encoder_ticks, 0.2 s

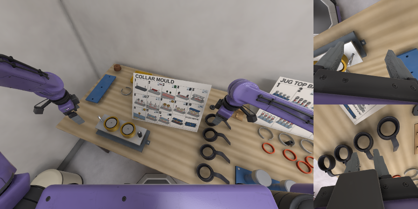R joints 94 78 80 125 -62 -101 28, 408 -300 982, 0 0 -100, 77 -64 0, 34. L joints 149 13 -19 112 9 -40 -67, 435 400 981, 0 -1 -100, 83 56 -1, 92. Torso joints 808. Base. Head 0 55. Camera 122 2 1513, 57 0 -82, 0 -100 0
3112,2938,2961,3470,1345,894,2369,34,3745,2197,1834,3326,2147,1589,1286,92,808,0,0,2048,2048,2673

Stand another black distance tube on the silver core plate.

3113,2942,2960,3473,1344,895,2370,34,3748,2195,1834,3329,2147,1590,1287,92,808,52,-3,1976,2048,2673
